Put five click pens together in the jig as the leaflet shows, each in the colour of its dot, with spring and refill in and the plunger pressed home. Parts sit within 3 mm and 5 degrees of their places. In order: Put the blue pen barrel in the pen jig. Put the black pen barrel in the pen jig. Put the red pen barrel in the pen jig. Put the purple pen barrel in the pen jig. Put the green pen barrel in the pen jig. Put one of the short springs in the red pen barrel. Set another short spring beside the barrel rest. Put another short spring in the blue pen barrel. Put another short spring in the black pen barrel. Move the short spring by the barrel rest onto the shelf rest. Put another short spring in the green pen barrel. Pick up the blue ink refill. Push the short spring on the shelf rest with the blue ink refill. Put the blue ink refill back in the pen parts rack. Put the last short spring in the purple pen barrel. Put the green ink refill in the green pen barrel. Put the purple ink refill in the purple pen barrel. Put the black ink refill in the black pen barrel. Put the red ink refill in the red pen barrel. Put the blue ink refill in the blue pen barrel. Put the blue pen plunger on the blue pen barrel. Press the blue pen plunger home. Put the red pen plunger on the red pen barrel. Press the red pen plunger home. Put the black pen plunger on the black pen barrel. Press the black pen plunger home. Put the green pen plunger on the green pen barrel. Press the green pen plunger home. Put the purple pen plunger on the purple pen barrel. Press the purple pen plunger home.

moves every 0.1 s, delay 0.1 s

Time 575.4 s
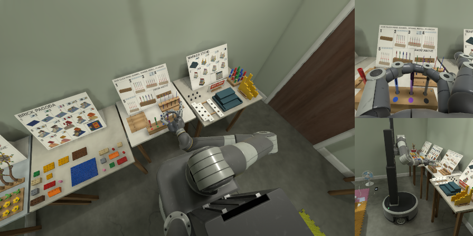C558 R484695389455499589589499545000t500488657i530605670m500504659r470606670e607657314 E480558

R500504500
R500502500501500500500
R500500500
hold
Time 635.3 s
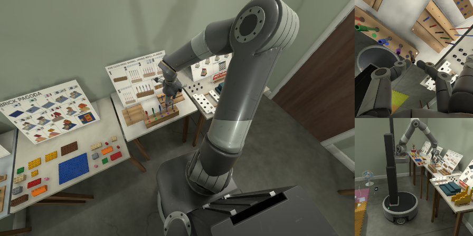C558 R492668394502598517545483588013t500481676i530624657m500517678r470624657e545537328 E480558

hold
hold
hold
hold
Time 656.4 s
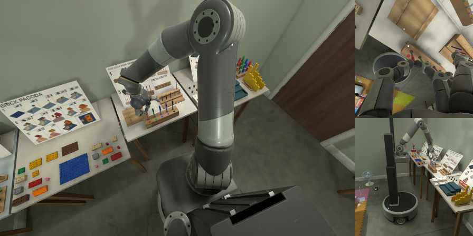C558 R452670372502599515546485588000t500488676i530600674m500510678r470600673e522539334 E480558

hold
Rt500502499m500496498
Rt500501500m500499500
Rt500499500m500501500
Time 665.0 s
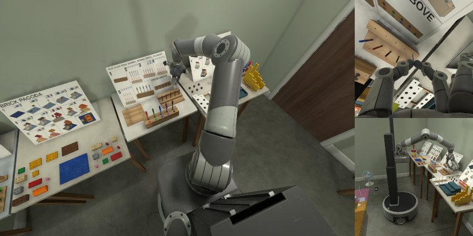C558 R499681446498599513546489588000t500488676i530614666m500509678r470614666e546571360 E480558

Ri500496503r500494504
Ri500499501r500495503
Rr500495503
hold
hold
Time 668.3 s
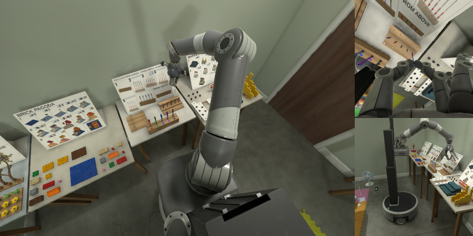C558 R495676437498599514546488588000t500488676i530611668m500509678r470602673e546564355 E480558

R488487471e501481485
R488486472e501482485
R488488473e499483486
R489491473t500505498i500499500m500492497r500498501e497484487
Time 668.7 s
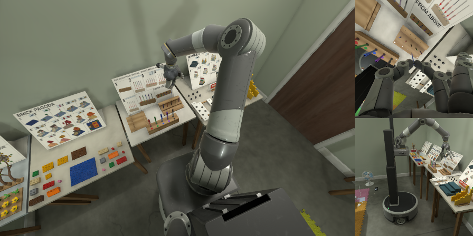C558 R490670425498599514546488588000t500488676i530611668m500509678r470602673e546555348 E480558

R488493473e497485487
R487495472500500500500e496487487
R488498471e495488488
R488499471e495488489
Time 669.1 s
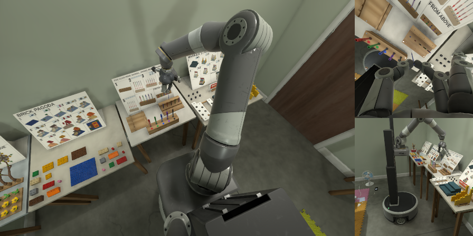C558 R485667412499599515546488588000t500488676i530605672m500509678r470600674e544548342 E480558

R487499471i500507495m500495498r500501499e494489490
R486498471m500495498e493490490
R486497471e493490489
R488498472500500499500i500506496r500499500e493490489
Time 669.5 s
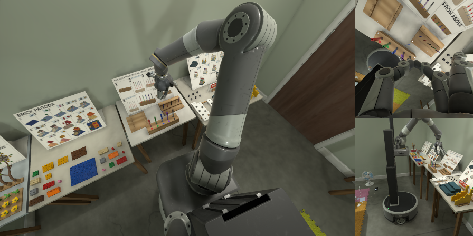C558 R479667400499599514546488588000t500489675i530606672m500506677r470601673e542542337 E480558

R490500474
R491502475499500500500
R492504479
R493505483
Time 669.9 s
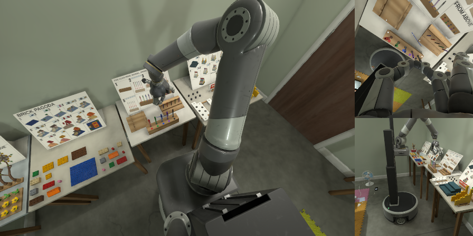C558 R474667388500599514546487588000t500489675i530608670m500506677r470599674e539538332 E480558

R495504487
R497503490i500502498
R498502494
hold
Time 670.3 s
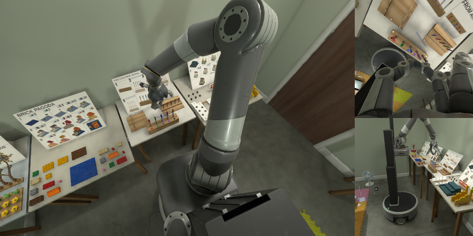C558 R472669383500599514546487588000t500489675i530608670m500506677r470599674e537537331 E480558

hold
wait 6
Ri500503498
Rt500495503m500505502r500504498
Rt500469510i500513490m500527507r500510495
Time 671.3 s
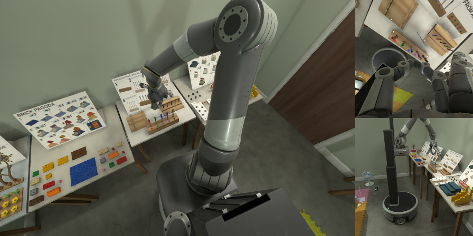C558 R472669383499599514546488588000t500489675i530605672m500506677r470599674e536537331 E480558

Rt500443509i500513491m500563507r500515491
Rt500430500i500519485m500571501r500519487
Rt500450495i500514489m500556494r500516488
Rt500470493i500509493m500531492r500510492
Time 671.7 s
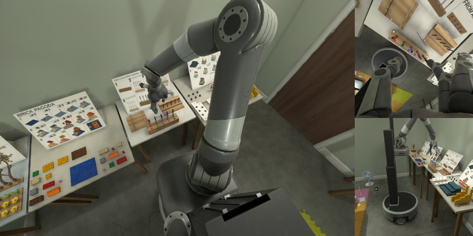C558 R472669383499599514546488588092t500443686i530615666m500559686r470614665e536537331 E480558

Rt500481493r500505496
Ri500503497
Rt500490496
R498501501501496500500t500495498
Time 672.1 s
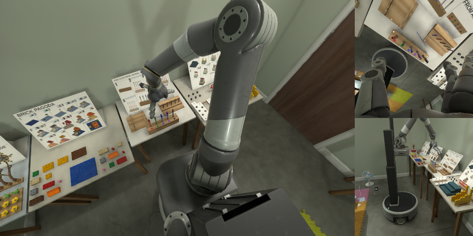C558 R472669383499599514546488588152t500411678i530623659m500590679r470625657e536537331 E480558

R496502503502491500500t500498499i500501499
R493502505502487500500
R492502507503485500500
R491502508503484500500e502506507
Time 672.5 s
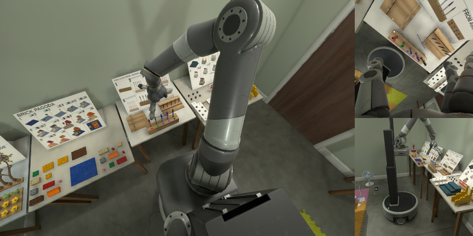C558 R470670384498599516535486593152t500407676i530624657m500590678r470625657e536538332 E480558

R491503507503484500500e502507508
R491504507504484500500e501506508
R490504507504483500500
R489505507503483500500
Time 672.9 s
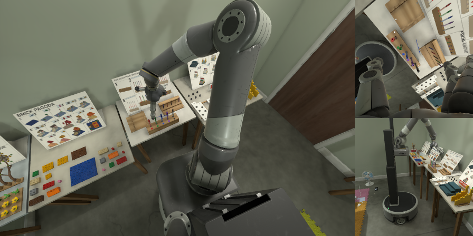C558 R466671387494598520511481598152t500407676i530624657m500590678r470625657e537540335 E480558

R490506508503484500500
R490507508504484500500
R490508507504484500500
R489507508504484501500
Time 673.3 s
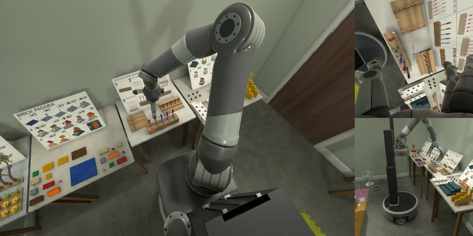C558 R461673390489597522489477597152t500407676i530624657m500590678r470625657e537544339 E480558

R489507509504484501500
R490508508504484501500e504512511
R489510508504483501500
R488511509504483502500
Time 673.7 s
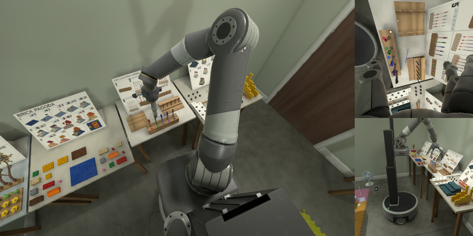C558 R455677394482595524462471588152t500407676i530624657m500590678r470625657e537548344 E480558

R488511509504484502500
R489512508503484502500
R489513508503484502500
R490514509503484503500
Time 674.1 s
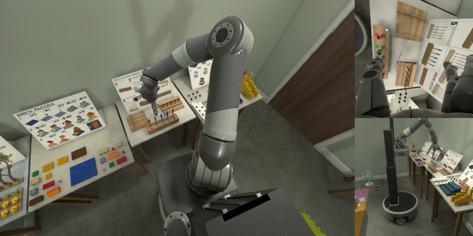C557 R450682397474594523442465574152t500407676i530624657m500590678r470625657e538555350 E480558

R490514509503484503500
R492514508502484503500
R494515507502484502500
R494516505502484502500e514529515
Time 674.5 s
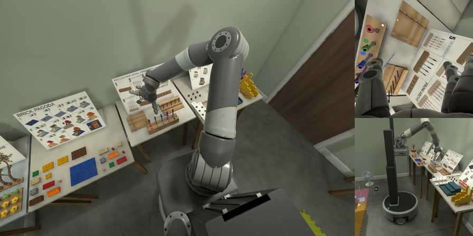C558 R445688401465592519427461555152t500407676i530624657m500590678r470625657e542564357 E480558

R493516504501483503500e514532515
R493518506501483503500e512534514
R494521507501484503500
R494525506501486502500
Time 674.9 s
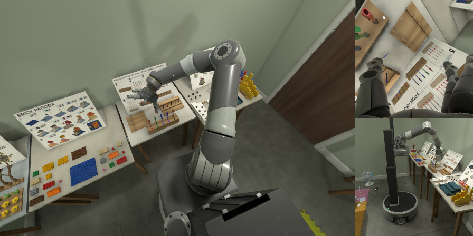C558 R443695402459590512417458537152t500407676i530624657m500590678r470625657e547578363 E480558

R494529503501488502500
R496528500500492501500
R499524499
R500518499
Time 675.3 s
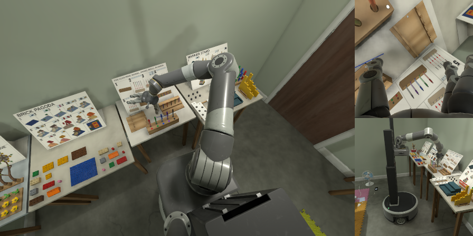C558 R440708403455589503413455518152t500407676i530624657m500590678r470625657e547592368 E480558

R500515499
R499508500
hold
hold
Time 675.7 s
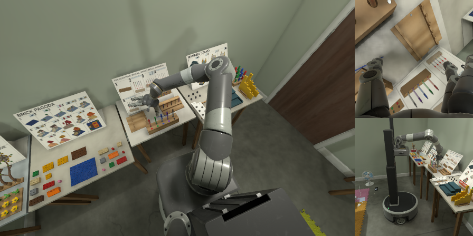C558 R440714403455589503413455518152t500407676i530624657m500590678r470625657e546596369 E480558

hold
hold
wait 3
R501507503e502509501
R502513505
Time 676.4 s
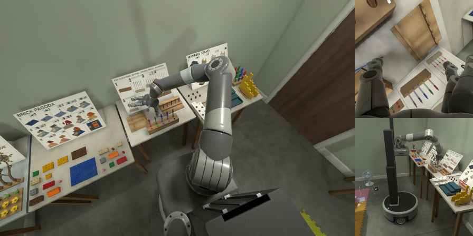C558 R439714403455589503413455518152t500407676i530624657m500590678r470625657e546596369 E480558

R502510504
hold
hold
hold
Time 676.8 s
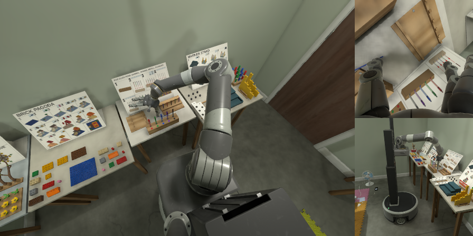C558 R440717405455589503413455518152t500407676i530625657m500590678r470625657e546599370 E480558

hold
hold
hold
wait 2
R500503500
